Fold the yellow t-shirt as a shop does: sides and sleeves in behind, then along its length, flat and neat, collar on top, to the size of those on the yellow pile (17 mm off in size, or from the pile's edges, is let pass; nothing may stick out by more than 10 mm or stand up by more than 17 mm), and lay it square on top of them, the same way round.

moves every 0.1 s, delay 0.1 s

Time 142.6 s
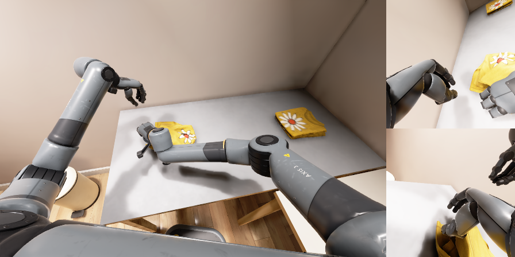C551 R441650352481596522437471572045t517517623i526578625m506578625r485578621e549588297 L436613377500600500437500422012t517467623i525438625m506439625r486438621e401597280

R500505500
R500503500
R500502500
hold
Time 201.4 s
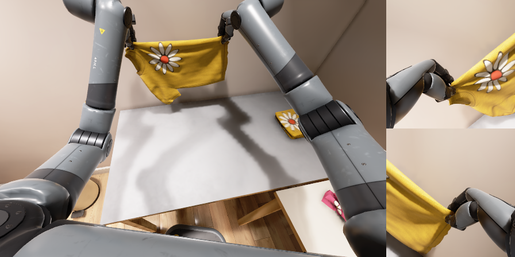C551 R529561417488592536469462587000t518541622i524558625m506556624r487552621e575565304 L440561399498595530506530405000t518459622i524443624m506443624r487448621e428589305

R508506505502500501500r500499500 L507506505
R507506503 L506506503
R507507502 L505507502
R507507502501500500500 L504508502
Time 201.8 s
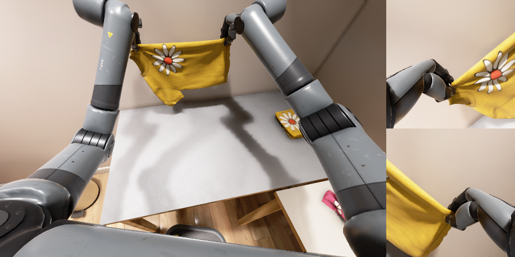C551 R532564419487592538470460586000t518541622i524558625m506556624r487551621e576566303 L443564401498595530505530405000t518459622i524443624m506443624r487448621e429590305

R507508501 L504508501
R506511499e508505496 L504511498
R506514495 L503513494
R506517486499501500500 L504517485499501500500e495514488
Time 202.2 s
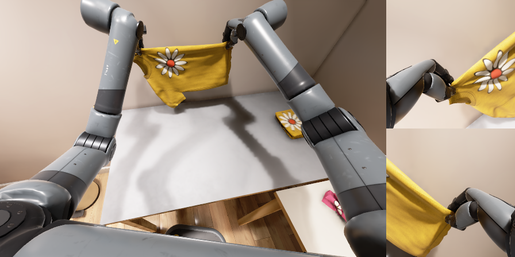C551 R535568419487591539470459586000t518541622i524558625m506556624r487551621e578568302 L445568401498595530505530405000t518459622i524443624m506443624r487448621e430592304

R506519476497500499500 L505519476497501499500
R507521465495500498500 L506522465496502498500
R508523457494500498500 L507523457495503497500
R509524454494500498500 L508525454494503497500
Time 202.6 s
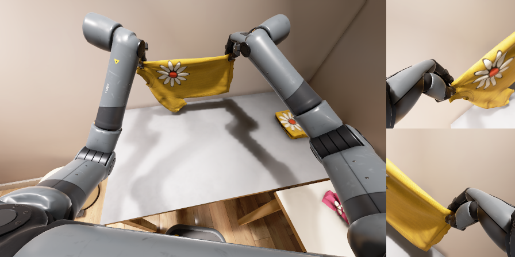C551 R538577407488593534469464588000t518541622i524558625m506556624r487551621e586576296 L447577389501597526504526404000t518459622i524443624m506443624r487448621e428600297

R509525455494500498500 L508526455494502498500
R508527459494500498500i499490496 L508527459494502498500
R507528463495500499500 L506528463495502499500
R506530465496500499500 L506530466495501499500
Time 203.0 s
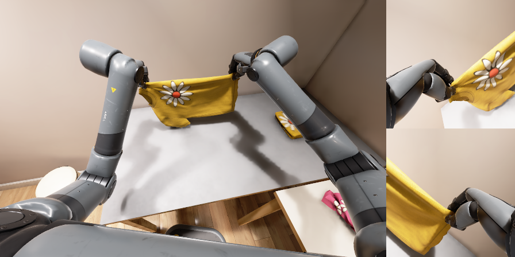C551 R542588388491596527469471590000t518541622i524557625m506556624r487551621e596586285 L451588370505598519502519402000t518459622i524443624m506443624r487448621e428611284

R506530466496500499500 L506530467495501499500
R507531466496501499500 L506531467494501498500
R507532467497501499500 L506532467495501499500
R506532468497501499500 L506532468495501499500
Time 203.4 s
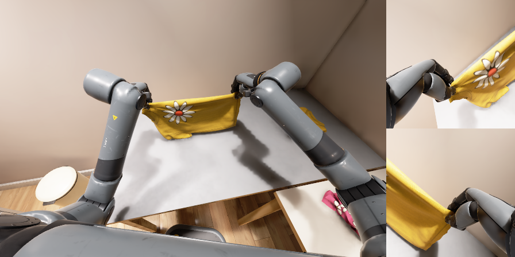C551 R545602373492597523469476592000t518541622i524557625m506556624r487551621e602594272 L454602356508599512501512401000t518459622i524443624m506443624r487448621e429619269

R506531469497501499500 L506531469496501499500
R506531469 L505531470496501499500
R505530470498501499500 L505530470497501499500
R505528471 L505529471498501499500
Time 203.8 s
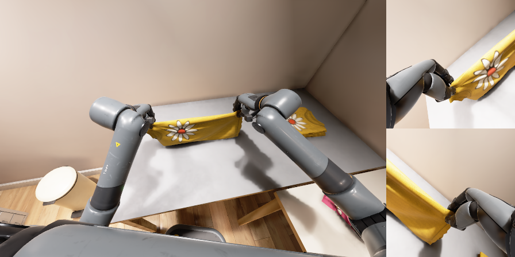C551 R547615360493598520470479593000t518541622i524557625m506556624r487551621e606599258 L456615342509599507499507400000t518459622i524443624m506443624r487448621e429624251

R505527471 L505528471
R506527471 L505527471
R506527471 L506526471501500499500
R506526471500501500500 L506527471503500499500e505488446
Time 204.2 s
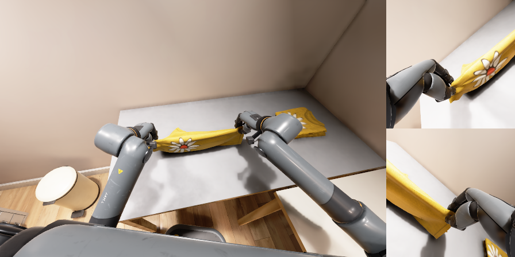C551 R550627347494598520471480593000t518541622i524557625m506556624r487551621e608603243 L459627330510599506499506400000t518459622i524443624m506443624r487448621e428623231

R505525472 L505526471504500499500e521485441
R505525472 L504525471505500500500e517479443
R505524473501501501500 L504524472506500500500e496473450
R505523475 L504524473506500500500e490471456
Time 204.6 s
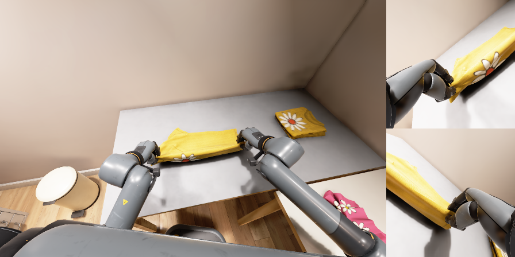C551 R552638335494598520472479594000t518541622i524557625m506556624r487551621e608604228 L461638318510599513499513401000t518459622i524443624m506443624r487448621e433617207

R504521477501500500500 L504522475506500500500e500472461
R504518479502500500500 L504519478506500500500e508474466
R504515481 L504516481506500500500e509476472
R503512484502500501500 L503513483505500500500e504480479
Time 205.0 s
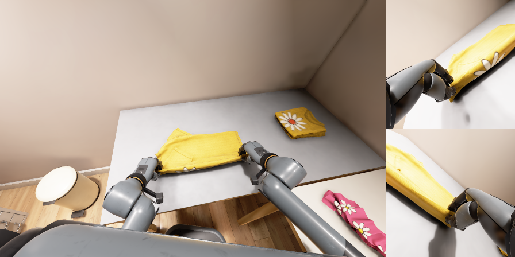C551 R554646326494597523473476593000t518541622i524557625m506556624r487551621e606603214 L463646308510597522498522402000t518459622i524443625m506443624r487448621e433605190

R502510486503500501500 L501511485504500499500e499483484
R502509488504500501500 L500509488504499499500e500486487
R502507490504500501500 L501507490504499500500e504488490
R502504494 L501504494e504493494
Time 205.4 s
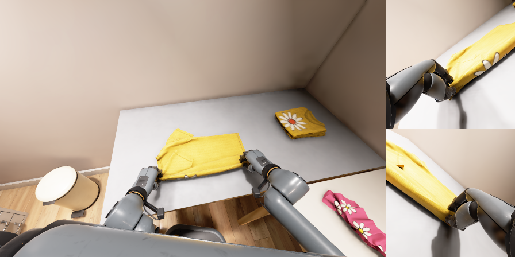C551 R555650320492596527473471592000t518541622i524557625m506556624r487551621e603602205 L464650302510595528499528404000t518459622i524443625m506443624r487448621e435597182

Le501497498
hold
hold
hold
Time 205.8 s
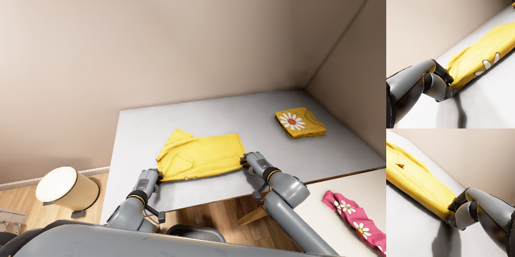C551 R555651319492596528473470592000t518541622i524557625m506556624r487551621e602602202 L464651301510595529499529404000t518459622i524443625m506443624r487448621e435595180

L500500500
hold
R501500498t500509497i499493497m500497499r500502500 L500500498t500493498i499507498m500503499r500499500
R501500496t500502500i500497499m500500499r500505500 L501500496t500499500i500502499m500501500r500496500
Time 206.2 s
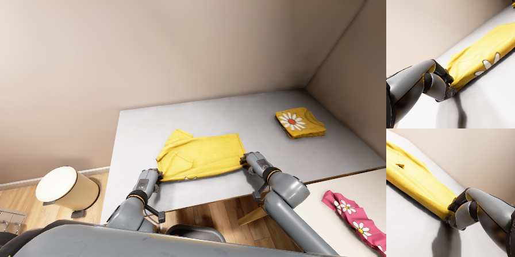C551 R555651319492596528473470592000t518541622i524557625m506556624r487551621e602602202 L464651301510595529499529404000t518459622i524443625m506443624r487448621e435595181

R501500494t499490501i501505500m500507500r499513500 L501500495499500500500t499510501i501494500m500493500r499489500
R501500494t499494501i500501500m500502500r499506500 L500500495t499506501i500498500m500498500r499494500
R501500495t499489501i501506500m500507501r499509500 L500499496499501500500t499512501i501493500m500493500r499491500
R501499497t500497500i500502500m500501500r500502500 L500499497498501500500t500504500i500498500m500499500r500497500
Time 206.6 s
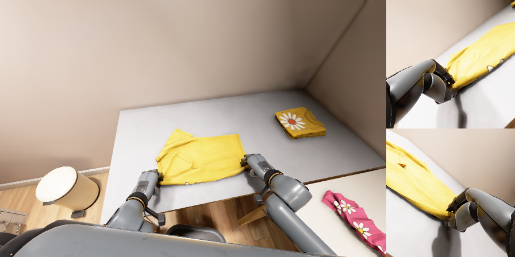C551 R556651317492596528473470592009t517534623i525560625m506560624r486560621e601601200 L464651299510595528499528404009t517465623i525440625m506439624r486440621e436594180

R501499498t500493500i501507500m500507500r499507500 L500500498498500500500t500508500i501493500m500493500r499493500
R501500498t500499500i500501500m500501500r500501500 L499500499498500500500t500501500i500499500m500499500r500498500
R503499500t500494500i501505500m500506500r499506500 L497499499497501499500t500506500i501494500m500494500r499494500
R505498501499499500500t500499500i500501500m500501500r500501500 L494497500496503499500t500502500i500498500m500498500r500498500
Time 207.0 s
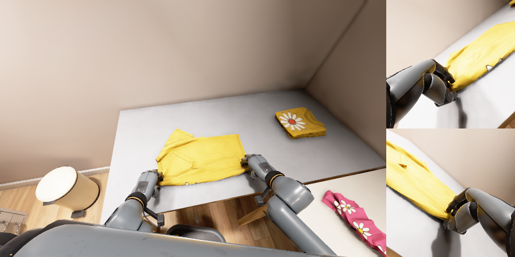C551 R556651316492596528473470592019t517529624i525565625m506565624r486565621e602600199 L464651298510596525498526403020t517472623i525435625m506435624r486434621e434594180

R508495503498498499500t500494500i501507500m500507500r499506500 L489495501495505499500t500506500i501494500m500494500r499494500
R511494504497498499500t500499500i500501500m500501500r500501500 L485494501494507499500t500502500i500498500m500498500r500499500
R511494504497498499500t500495500i500505500m500505500r500505500 L487494500494507499500t500504500i500496500m500496500r500496500e433488529
R509495503497499499500 L489495501495505499500e416476546
